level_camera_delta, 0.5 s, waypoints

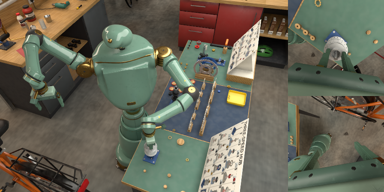R -565 874 773, 0 100 0, -99 0 -14, 110. L -49 1153 681, 0 100 0, 13 0 -99, 35. Base. Camera 2143, -6 73 68, 100 8 0

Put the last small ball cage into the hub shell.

R500500500 L500495500500500500511 B500500500
